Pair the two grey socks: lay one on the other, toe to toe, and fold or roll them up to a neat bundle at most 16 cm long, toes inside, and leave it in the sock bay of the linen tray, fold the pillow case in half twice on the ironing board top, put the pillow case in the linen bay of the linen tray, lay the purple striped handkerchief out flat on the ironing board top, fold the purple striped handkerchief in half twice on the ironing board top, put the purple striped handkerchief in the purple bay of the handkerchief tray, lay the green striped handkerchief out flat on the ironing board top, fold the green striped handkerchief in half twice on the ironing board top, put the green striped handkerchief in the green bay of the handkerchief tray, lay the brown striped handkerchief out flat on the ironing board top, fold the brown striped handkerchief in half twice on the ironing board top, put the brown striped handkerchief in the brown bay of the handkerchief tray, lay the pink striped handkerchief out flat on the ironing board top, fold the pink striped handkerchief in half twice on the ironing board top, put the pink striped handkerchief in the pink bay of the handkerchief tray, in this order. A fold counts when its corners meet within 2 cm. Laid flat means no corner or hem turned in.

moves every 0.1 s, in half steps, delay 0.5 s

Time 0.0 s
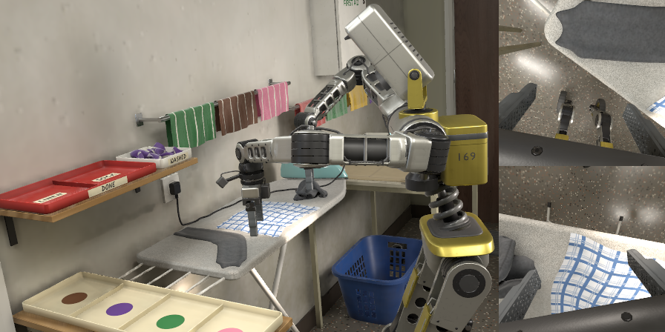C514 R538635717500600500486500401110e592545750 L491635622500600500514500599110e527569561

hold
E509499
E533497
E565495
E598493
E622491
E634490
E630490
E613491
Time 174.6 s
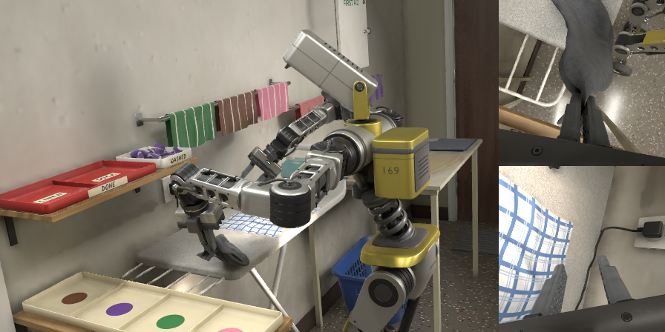C514 R481628705426567490434426491040e573577760 L462632590512595529594499465005e511590529

L510488535488476503500
L510496537488476503500
L511500539488478501500
L510500543487478499500
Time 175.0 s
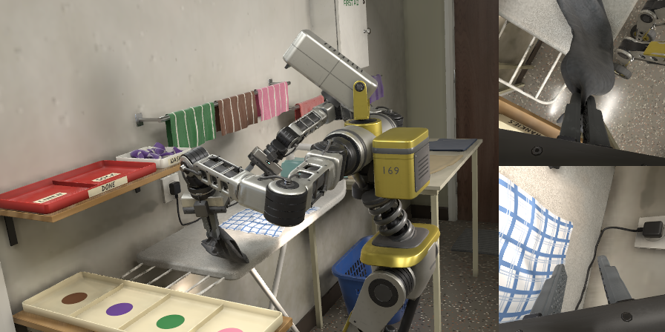C514 R481628705426567490434426491040e573577760 L464626596506597523598499480005e508589531

L505502542487480499500e452480533
L505504540489480498500
L505506540489480498500
L505508540487482499500e454482543
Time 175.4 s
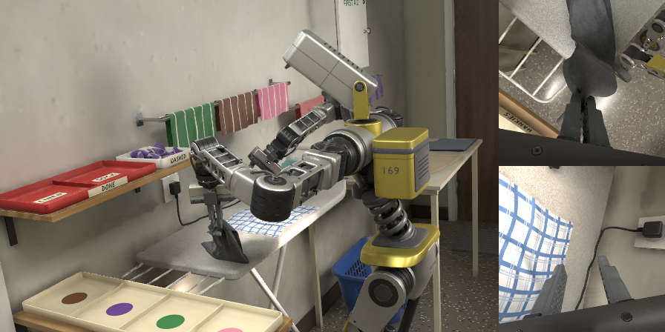C514 R481628705426567490434426491040e573577760 L467624604501599514600500497005e500587535

L503508540487480499500
L502510538489480498500
L504518536489482498500
L506524534489482498500e467490546
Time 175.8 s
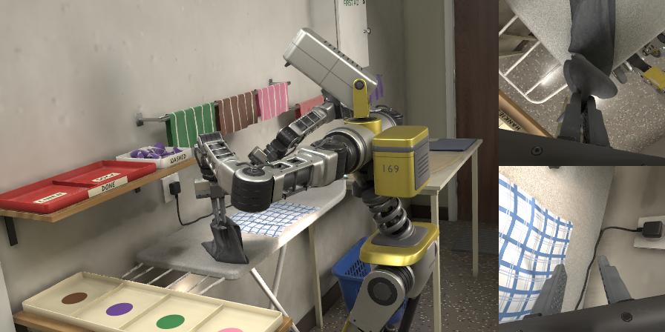C514 R481628705426567490434426491040e572576760 L468625613500600505599499513005e490583543

L504532528491484496500
L504536520493488497500
L505542513493490497500
L502542510493490497500
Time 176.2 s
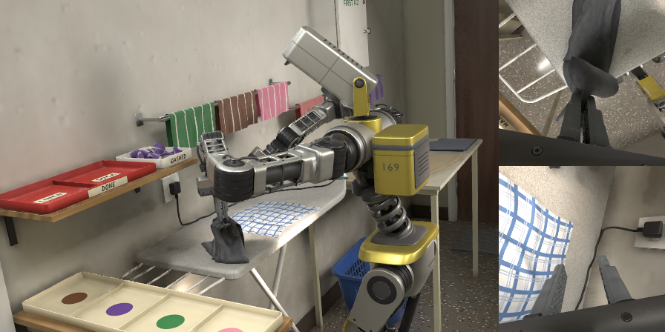C514 R481628705426567490434426491040e572576760 L469628622502600495596500526005e480580554

L503544505
L502542500
L501532496
L501522496
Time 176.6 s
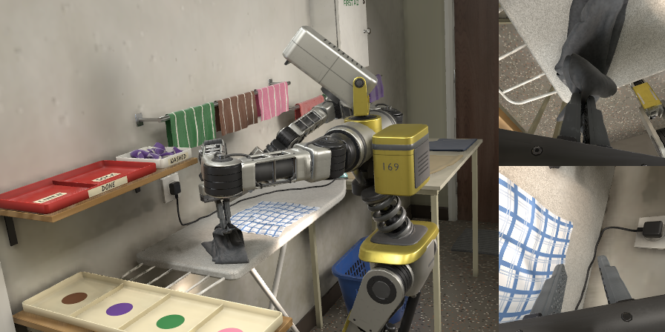C514 R481628705426567490434426491040e572576760 L470636626505599489593500536005e476581561

L502510498
hold
L500500500
hold
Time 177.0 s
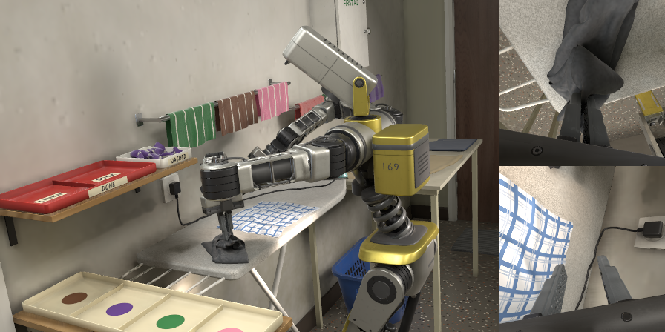C514 R481628705426567490434426491040e572576760 L470645627506599487592500538005e475583562

hold
L502506502504498501500
L505512503507498505500
L505518505512500506500
L508520508516500507500
L508516508513498505500
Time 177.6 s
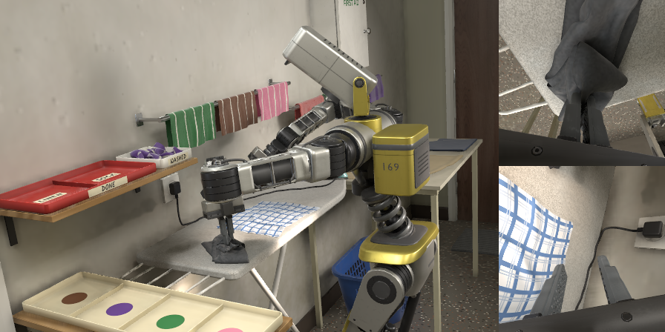C514 R481628705426567490434426491040e572576760 L470646626506599487592500538005e475584562

L505510505509498504500
L503506503
hold
hold
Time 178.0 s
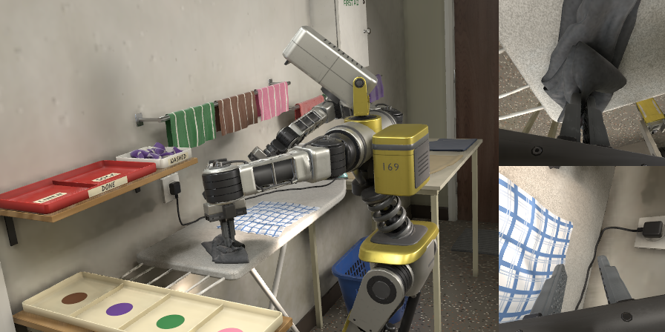C514 R481628705426567490434426491040e572576760 L471649627502600494592500538005e477585559

hold
hold
hold
L500502500
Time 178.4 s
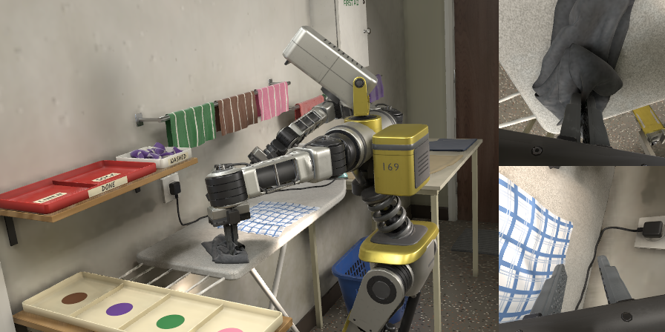C514 R481628705426567490434426491040e572576760 L472651629500600500592500539005e478586557

hold
L504504499
L507504496
L511502493
L511502493
L511502493
L511502493
L513502493
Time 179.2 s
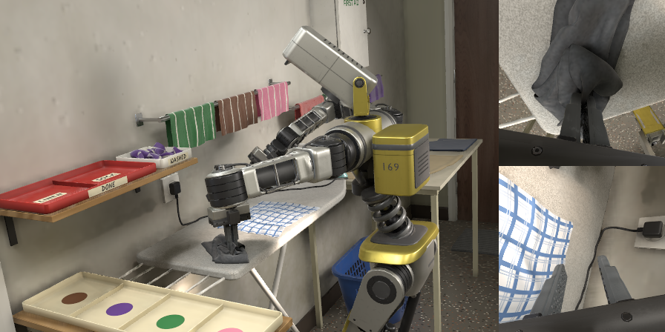C514 R481628705426567490434426491040e572576760 L473652628500600500592500539005e478586557

L513502493
L511502493
L511502493
L511502493
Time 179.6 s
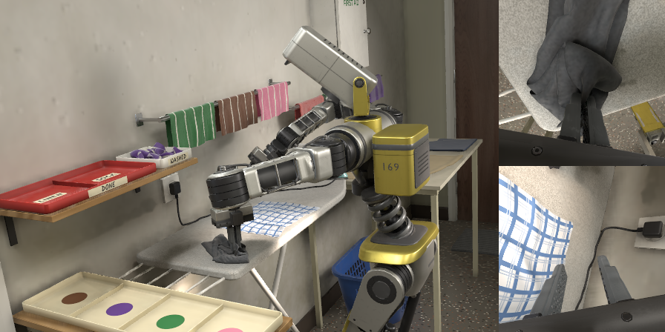C514 R481628705426567490434426491040e572576760 L475652627500600500592500539005e479586556

L513502493
L513502493
L511500493
L511502493
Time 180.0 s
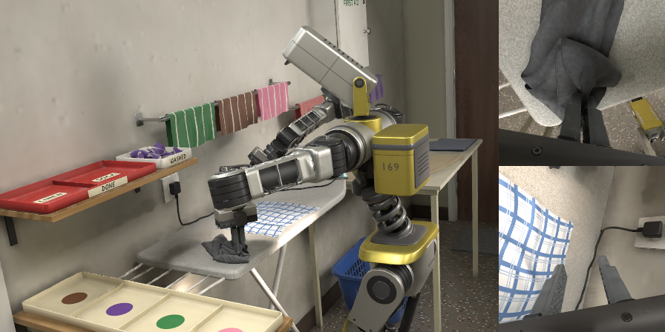C514 R481628705426567490434426491040e572576760 L478652626500600500592500539005e480586554

L511502495
L507502496
L503500497
hold
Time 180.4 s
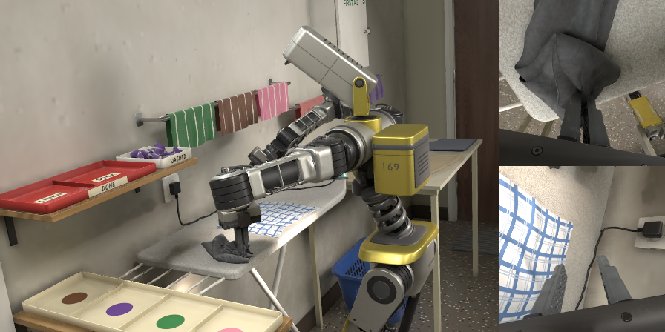C514 R481628705426567490434426491040e572576760 L480653624500600500592500539005e481587553

hold
hold
L496496501
L490490502
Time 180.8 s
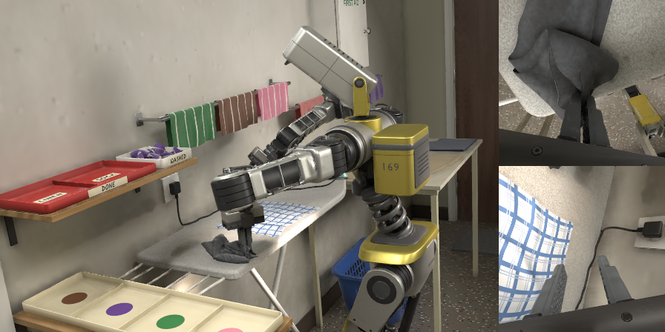C514 R481628705426567490434426491040e572576760 L482653623500600500592500539005e482587552

L487484505
L485484507500500500500
L479488509
L476494510
L474496510500500500500
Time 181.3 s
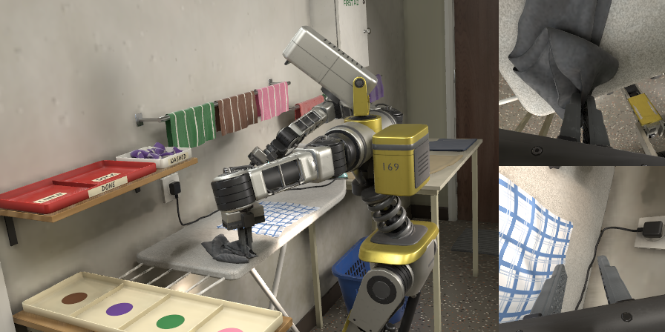C514 R481628705426567490434426491040e572576760 L482652623500600500592500539005e482586552

L474498512
L474500512
L478502511
L485508507
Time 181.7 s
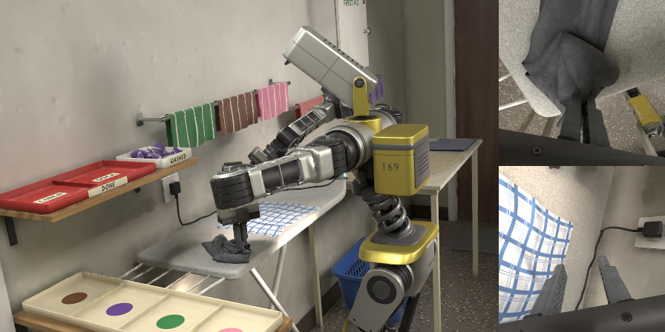C514 R481628705426567490434426491040e572576760 L478649625500600500592500538005e480586553

L491516504
L496518501
L500514500
L500508500
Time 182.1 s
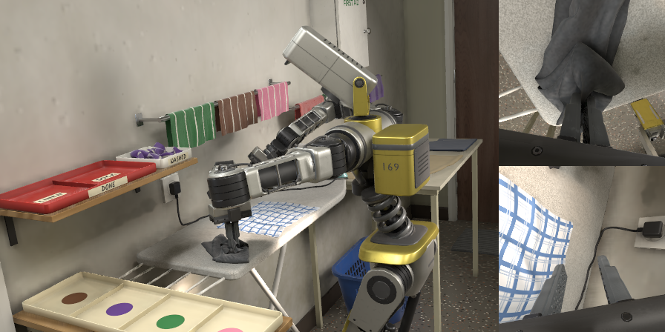C514 R481628705426567490434426491040e572576760 L472649627500600500592500538005e478586556

hold
hold
hold
hold
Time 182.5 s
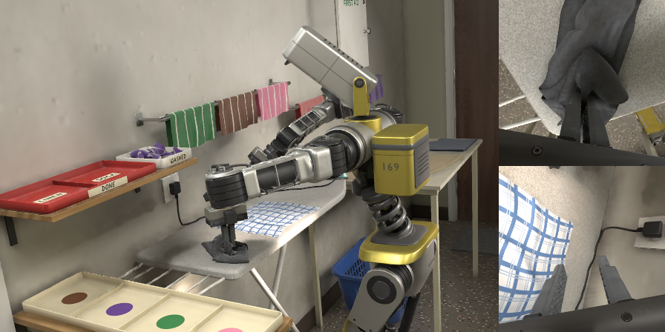C514 R481628705426567490434426491040e572576760 L470652628500600500592500538005e478587557

L500502500
L502504500
L502506500
L500508500
L500510500
L502512500
L502514500
